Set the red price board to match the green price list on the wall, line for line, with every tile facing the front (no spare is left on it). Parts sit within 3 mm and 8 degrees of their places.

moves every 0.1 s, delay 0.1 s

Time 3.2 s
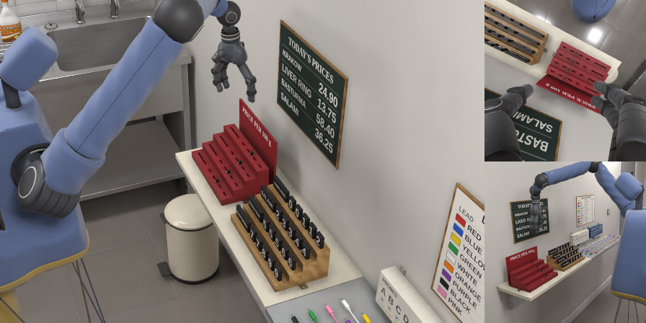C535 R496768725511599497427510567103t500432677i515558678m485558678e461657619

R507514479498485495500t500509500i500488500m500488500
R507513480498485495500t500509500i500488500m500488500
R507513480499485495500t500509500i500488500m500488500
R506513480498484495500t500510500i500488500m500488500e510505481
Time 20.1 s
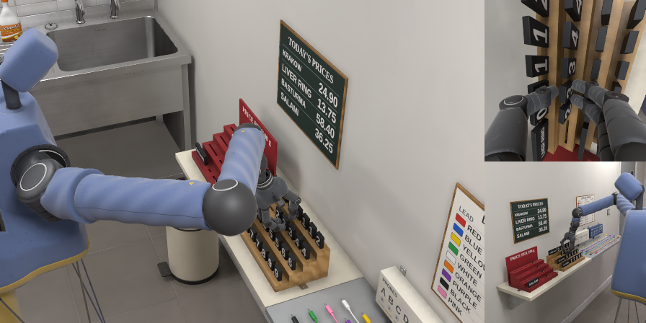C535 R534833643538591515416541464022t500477677i515521678m485521678e493725527

hold
hold
Rt500504500i500496500m500495500
Rt500505500i500495500
Rt500505500i500495500m500494500
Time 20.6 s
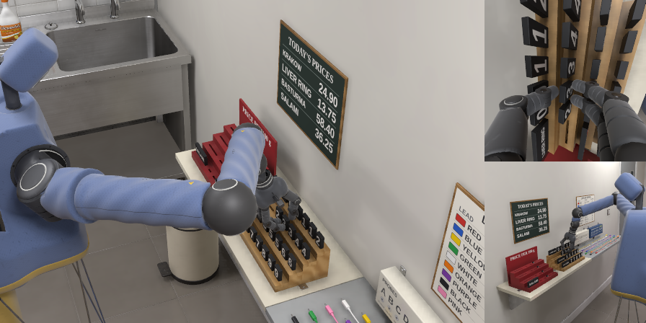C535 R534833643538591515416541465018t500479677i515520678m485519678e493725527

Rt500505500i500495500m500494500
Rt500501500i500494500m500499500
Rt500504499i500497499m500497499
Rt500510496i500494497m500493497
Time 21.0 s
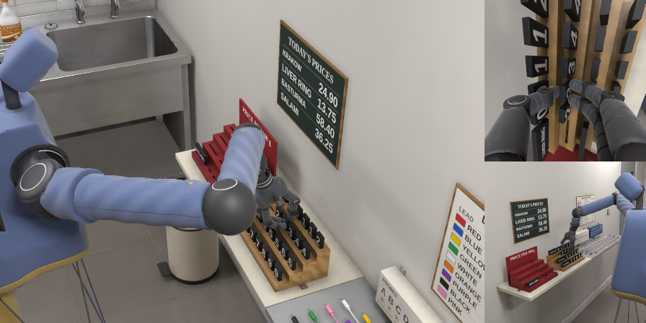C535 R534832643538591515416541465013t500480677i515516679m485516679e493725527

Rt500515493i500491495m500489495
R499498501t500516493i500490495m500488495
R499493501i500489496
R499486501
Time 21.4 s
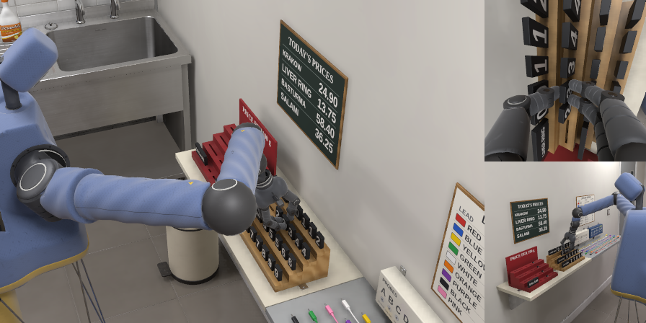C535 R534832643538591515416541465010t500483676i515515678m485515678e493724527

R498476501t500513495m500488495
R496469502
R490463510e495482502
R484461520e498476512
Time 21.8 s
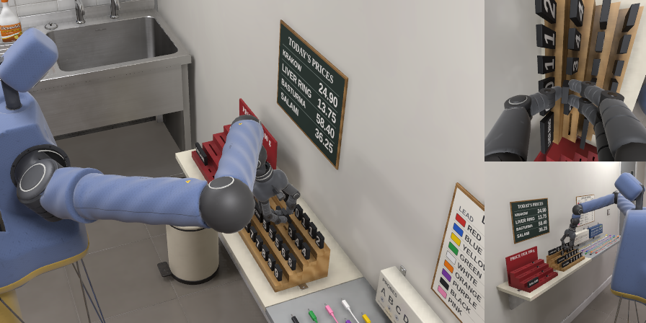C535 R534822644538591515416541465007t500485675i515515678m485514678e491719526

R476472533e505475529
R471487542499500501500e511479541
R470499547499500503500e514483549
R470504547498500504500e515487551
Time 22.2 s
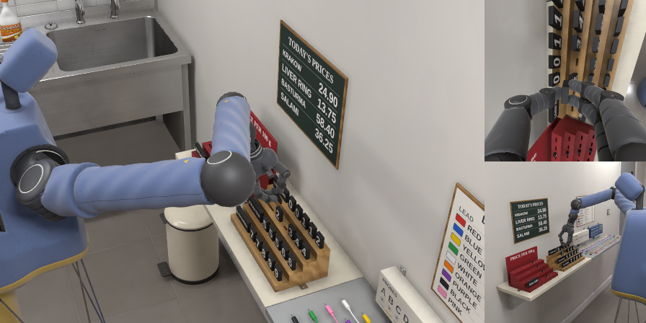C535 R523813658538591515416540464007t500485675i515515678m485514678e494708544

R469505546498500505500e513489553
R469505546498500505500e511491553
R469505547498499506500e509493554
R469505547498499507500e508497553
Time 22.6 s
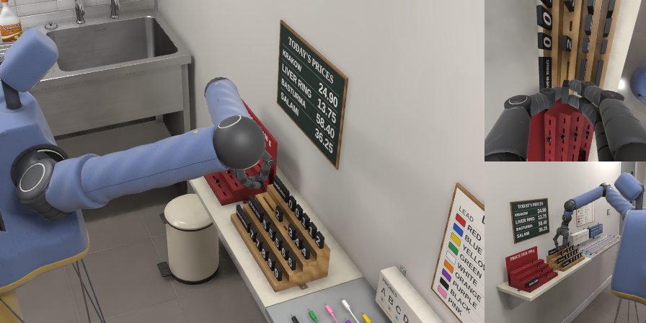C535 R511816677532594512413534464007t500485675i515515678m485514678e499703568

R470505547498500507500e507499552
R470505546498500506500e505501552
R470505546498500506500e502500553
R469506547498500507500e493488554
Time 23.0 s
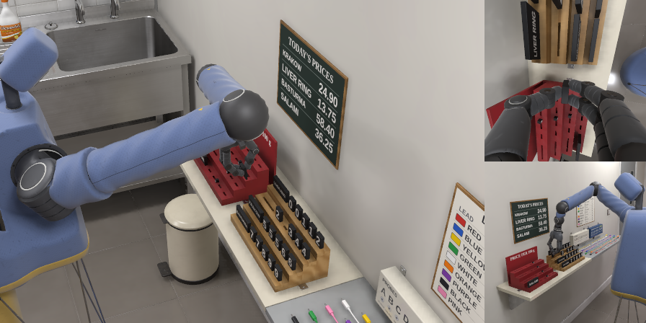C535 R498819697522597508410524462007t500485675i515515678m485514678e500701592

R469505547498500507500e490487554
R469504546498500506500e493497551
R470505546499500505500e496507549
R471507546499500505500e496511549
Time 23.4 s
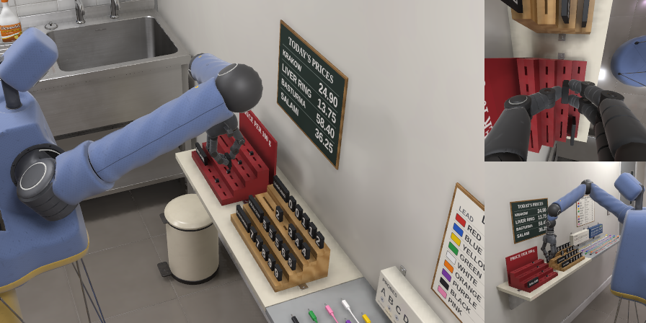C535 R485822716514599504409514462007t500485675i515515678m485514678e496698616

R471511545499500504500t500510496i500489495e495513549
R472516543499499503500e495516547
R477524533e498521538
R485531522500500501500e502524528
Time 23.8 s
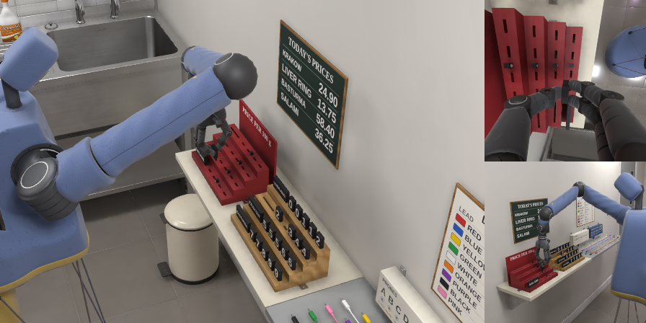C535 R474828735508600502408508461007t500485675i515514677m485514678e493704636

R493527510e504520515
R497519503501500500500
R498509500
hold
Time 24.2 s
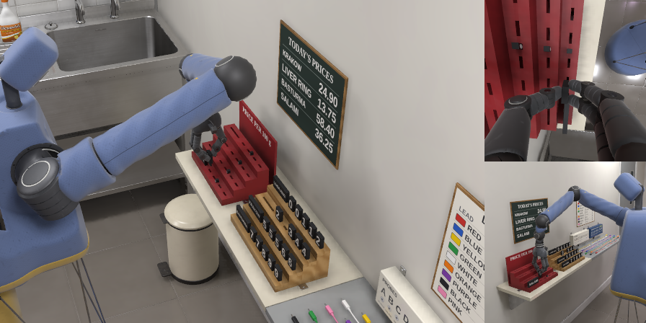C535 R471839739507600502408508462007t500485675i515514677m485514678e494710640

hold
hold
R500502500500500501500
R501506499
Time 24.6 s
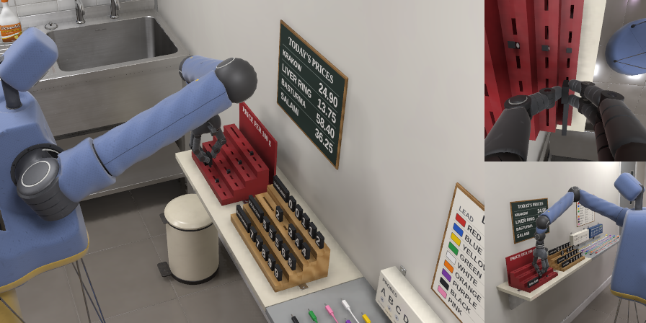C535 R471839739507600502408508461007t500485675i515514677m485514678e495710640

R500507499499500501500
R499506500
R498506500
R499505500
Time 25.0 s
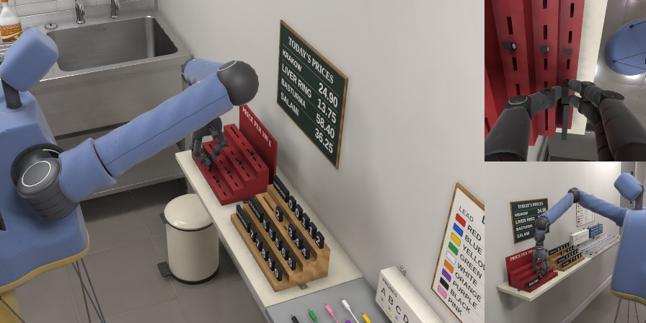C535 R471842738506600502408506461007t500485675i515514677m485514678e495713641

R499505500
R499505500
hold
hold
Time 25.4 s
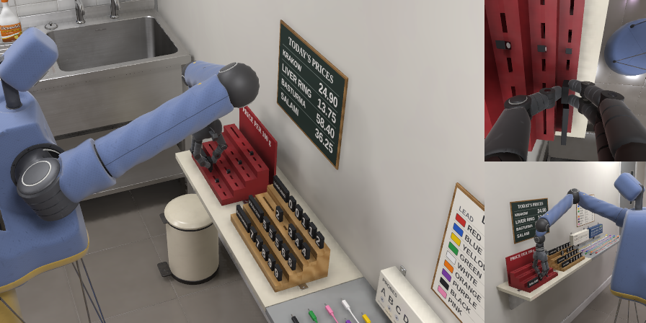C535 R471845738506600502408506461007t500485675i515514677m485514678e496714641

hold
R498501500503500494500t500508497i500490496m500490496
R497503500505500487500t500507498i500491497m500491497
R496503499506500484500t500506498i500492497m500492497e491490512
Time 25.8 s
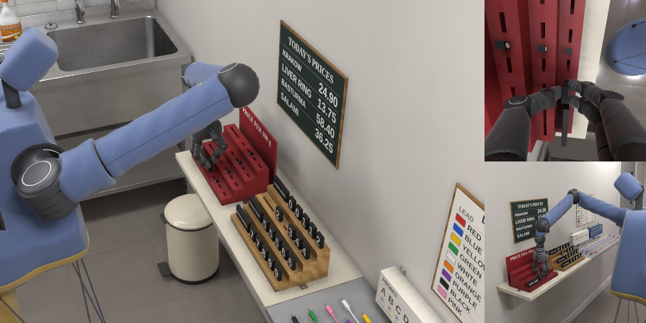C535 R471845738511599504408512462007t500484676i515514677m485514677e495713642

R496503500507500483500i500493497e489490515
R496504500507500484500t500506498e489493517
R497504499506500485500t500506498i500494498m500493498
R499503500504500490500m500494498
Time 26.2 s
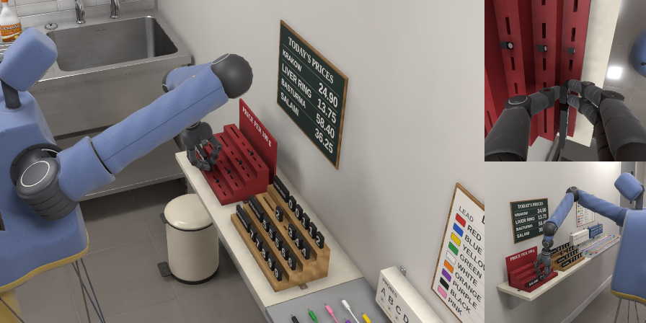C535 R470847738533593514414536464008t500483677i515514677m485514677e490709649

R500501501
hold
hold
Rt500503498i500497499m500497499
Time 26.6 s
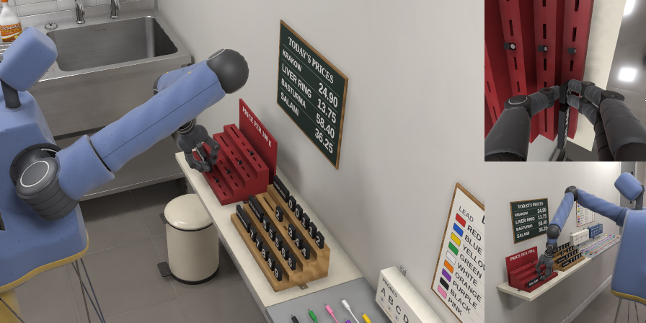C535 R470847737538591516416541464009t500483677i515514677m485514677e489708650

Rt500499500i500499500m500499500
Rt500498500i500501500m500501500
Rt500497500i500503500m500503500
Rt500495500i500504500m500504500
Rt500494501i500503500m500503500
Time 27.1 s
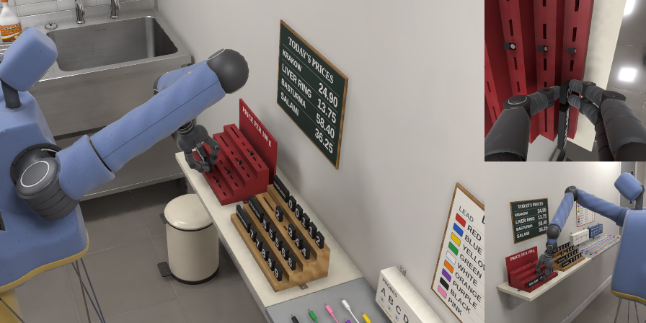C535 R470847738538591516416542465012t500483676i515517677m485517677e489709650

Rt500493501i500503500m500502500
Rt500491502
R499496501t500490503i500499500
R499489501t500490503i500499500
R499479500t500491503
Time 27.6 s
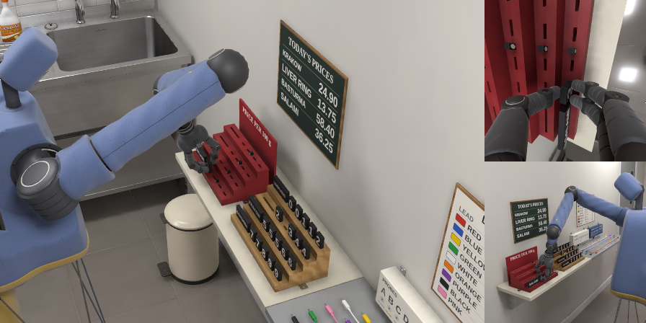C535 R470846738539591516416542465020t500477677i515520677m485520677e489707650

R498468497t500501500i500501501
R502462488t500503499i500502501m500501501e498476476
R510465474t500504499m500502501e504477462
R517474462e510484452
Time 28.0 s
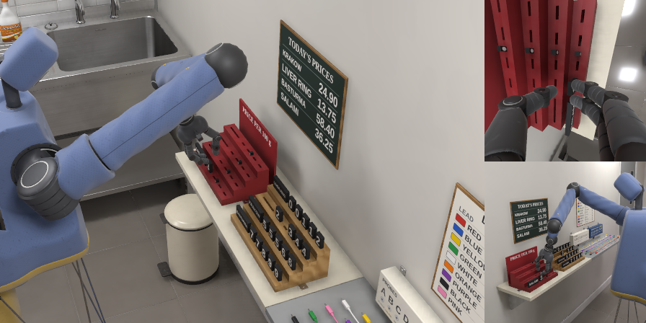C535 R472834734539591516416542465023t500475677i515521678m485520678e488698640

R522485455e514492447
R523492453e515498446
R524495453e514501445
R523495453e512502444
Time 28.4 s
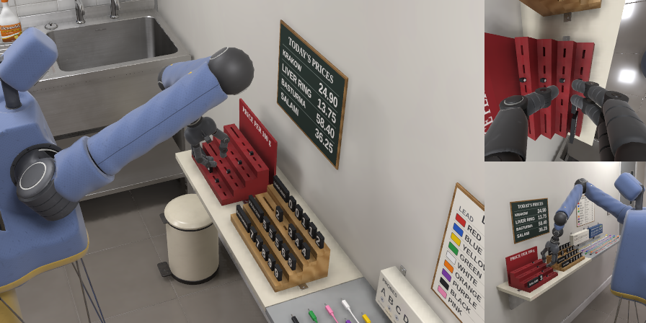C535 R481828715539591516416542465022t500477677i515521678m485521678e494695617

R523496453e511504442
R523496453e509506440
R524496452e506507439
R524495453e503508437
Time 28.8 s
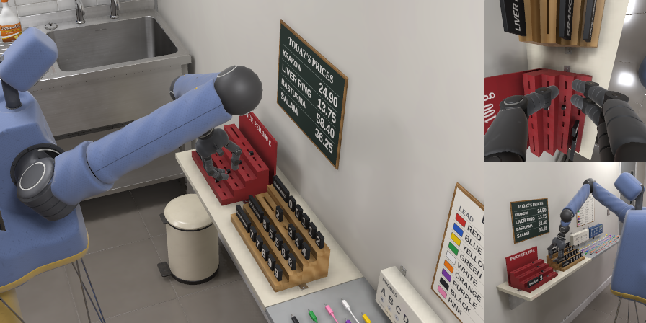C535 R492826695539591516416542465022t500477677i515521678m485521678e497696591

R523495452e501510436
R523495453e499513436
R523495453e496514436
R523496453e492515436
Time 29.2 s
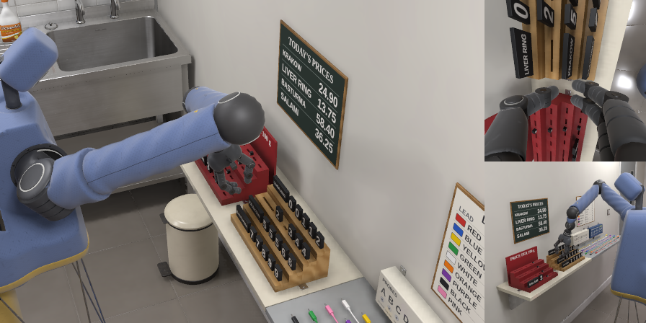C535 R503825675538591516416542465022t500477677i515521678m485521678e497700564

R523496453
R523495453
R523495453e485522438
R524495452e481521440
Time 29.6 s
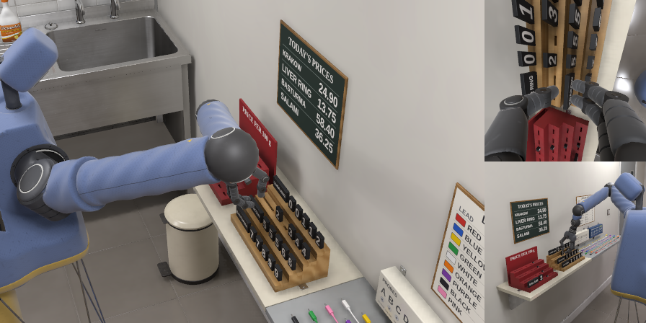C535 R513823654538591516416542465022t500477677i515521678m485521678e491708537

R523495453e479523441
R523496453e479529444
R524496453e477529446
R523501455e478530452
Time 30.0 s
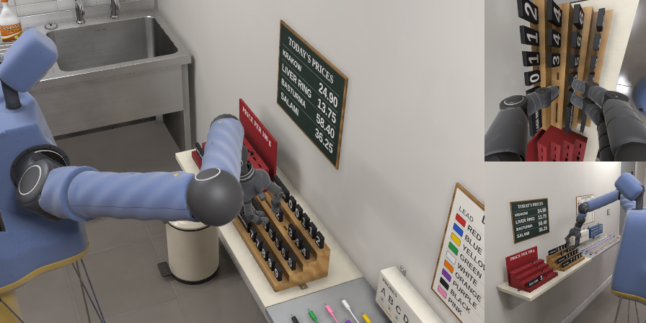C535 R524822634538591516416541465022t500477677i515521678m485521678e482718513

R522508459e482539458
R517515469e489541469
R510518482
R503514495
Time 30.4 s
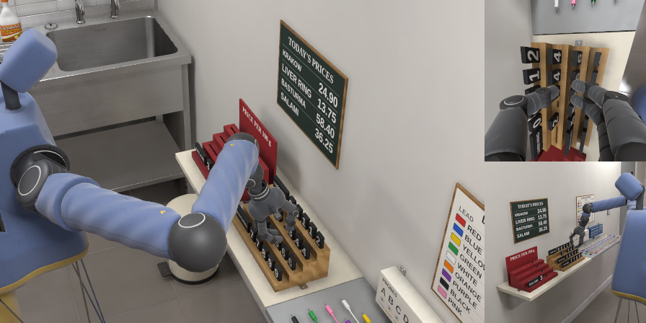C535 R533827618538591516416541465022t500477677i515521678m485521678e477732501

R500506500
hold
hold
hold
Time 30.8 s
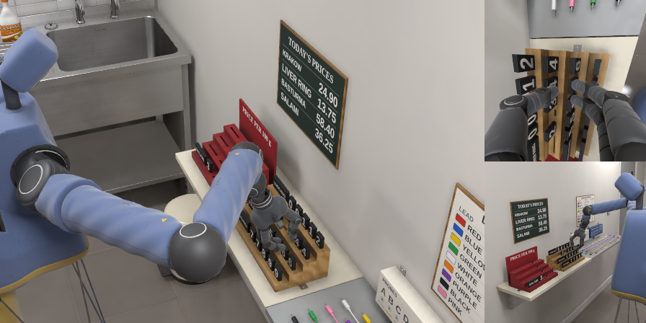C535 R533830618538591516416542465022t500477677i515521678m485521678e477733500

R498504501
R498510502
R498515501
R499517500
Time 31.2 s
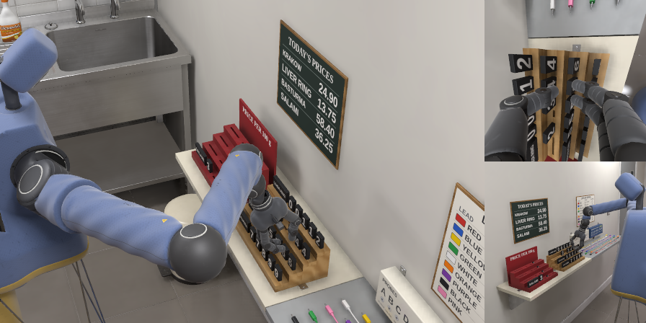C535 R533833618538591516416542465022t500477677i515521678m485521678e478734501

R499515500500500499500e502517497
R499511501e502517497
R498506500e500512497
hold
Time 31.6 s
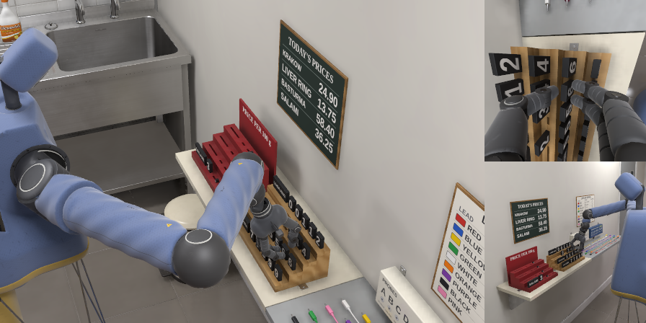C535 R533839618539591515416542465022t500477677i515521678m485521678e479739501

hold
hold
Rt500505500i500496500m500496500
Rt500506500i500495500m500495500
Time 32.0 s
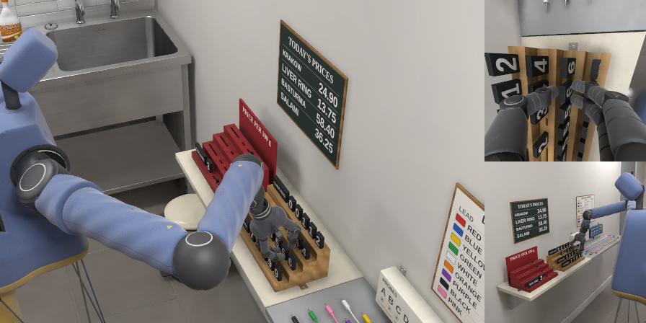C535 R533839618539591516417542465020t500478677i515521678m485521678e479739501

Rt500506500i500495500m500495500
Rt500506500i500495500m500495500
Rt500501499i500499500m500494500
Rt500505498i500497499m500497499
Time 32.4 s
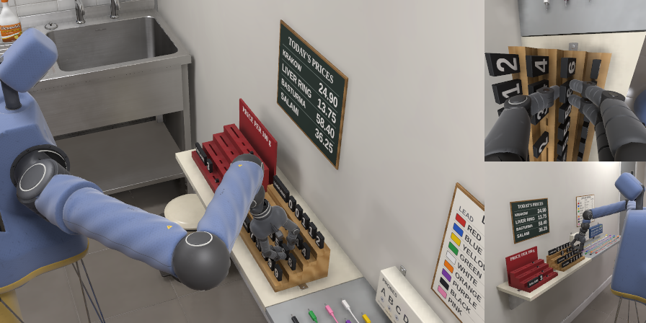C535 R533839618539591516417542465013t500481678i515517679m485517679e479739501

Rt500511495i500493497m500494497
Rt500516493i500490495m500491495
R499498501t500516493i500489495m500489495
R499493501i500489496
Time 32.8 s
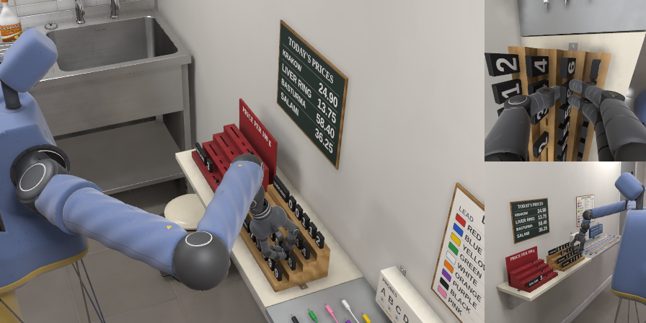C535 R533839618539591516416542465009t500484676i515516678m485516678e479739501

R499486501t500513495
R498477501m500488496
R497470502
R492462509
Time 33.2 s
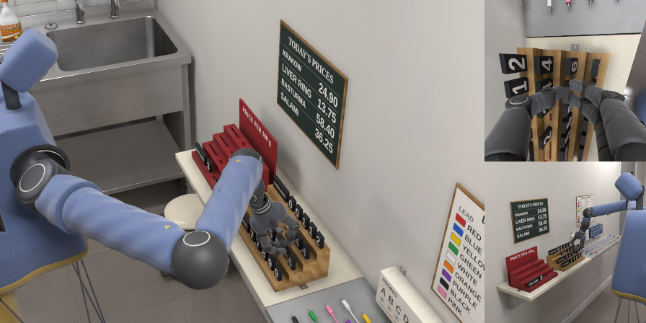C535 R533831618539591516417542465007t500486675i515515678m485515678e478737500

R487460518e503477511
R481468532e512471525
R477482543499500501500e520471538
R474495549498500503500e525472547
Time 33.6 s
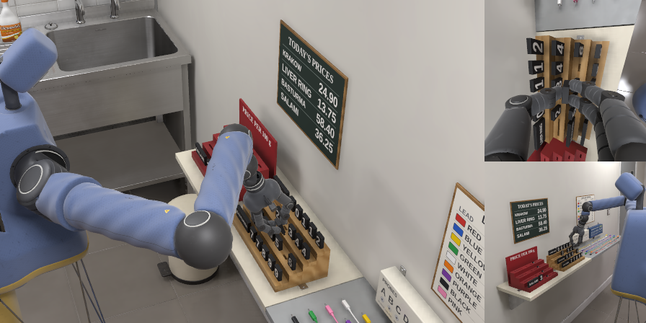C535 R526819630539591516416542465007t500486675i515515678m485515678e483725511

R475500550498500503500e525475550
R474501550499500504500e523479552
R474501549499500505500e521482553
R474501549498499506500e519484555
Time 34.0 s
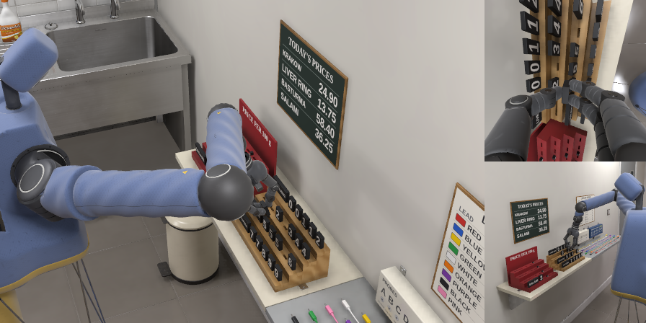C535 R515820650534593513414536464007t500486675i515515678m485515678e493714535

R475501549498499506500e517487556
R474502549498500506500e515489556
R474502549498500506500e513492555
R475501549498500506500e510493555
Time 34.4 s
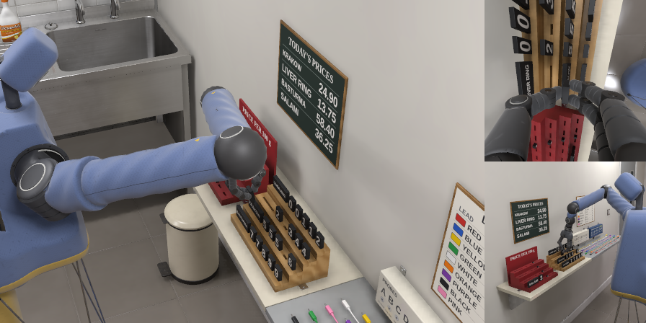C535 R505822671526596509411528463007t500486675i515515678m485515678e499707561

R475502549498500506500e503485557
R474501549498499506500t500510496i500488495m500488495e498480557
R474501550498499506500e498487556
R475501549498500506500e501497553
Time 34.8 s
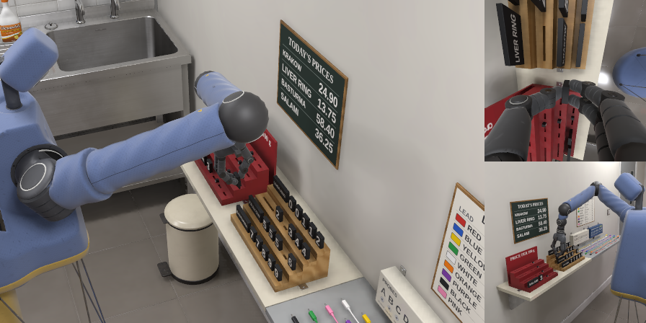C535 R494823692518598506410518461007t500486675i515515678m485515678e499700587

R475502549499500506500e501503551
R475502549499500505500e499504550
R475503549499500504500e498507551
R475508548499500503500e497510550
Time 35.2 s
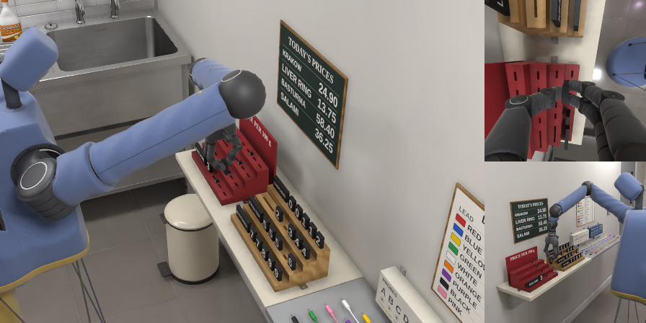C535 R484825712510599503408511461007t500486675i515515678m485515678e498701610

R476514545500500502500e497513548
R481522535500500501500
R488528523
R494527510
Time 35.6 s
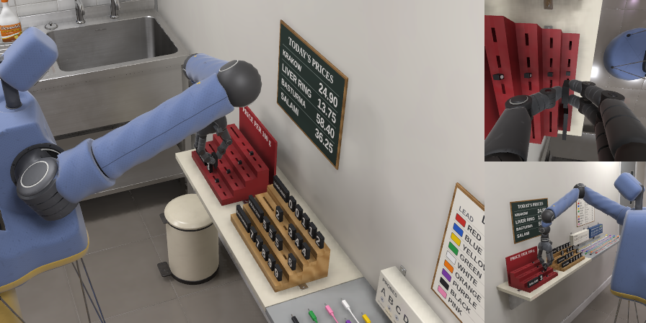C535 R476834727508600501408508461007t500486675i515515678m485515678e497707628

R497519502
R499508499
R498502500
hold
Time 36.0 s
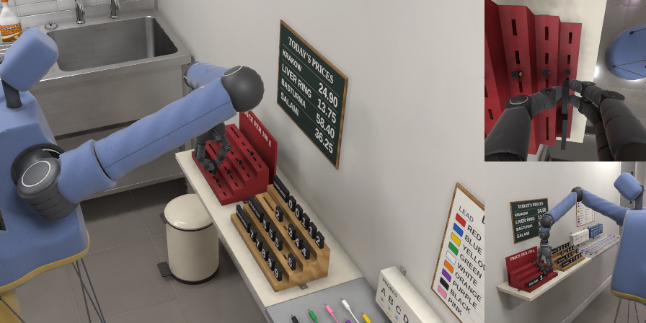C535 R476839728508600502408508461007t500486675i515515678m485515678e498711630

hold
R501500500501500501500
R502502499
R501504499
